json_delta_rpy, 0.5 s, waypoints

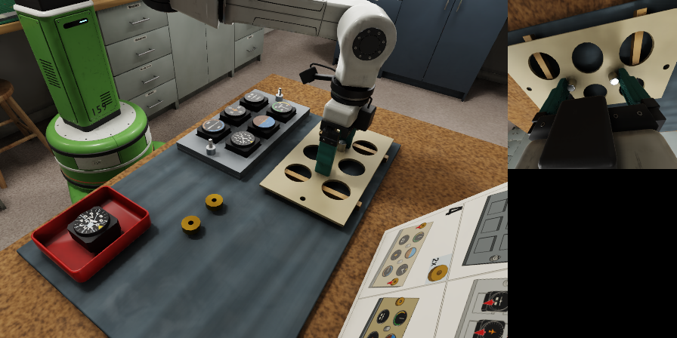R 943 -164 40, 0 0 -100, -7 -100 0, 94. Camera 1037 -670 421, -35 66 -66, 87 50 4

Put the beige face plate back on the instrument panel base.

{"arm": {"position": {"x": 0.1, "y": 0.7, "z": -0.5}, "grip": 0.57}}
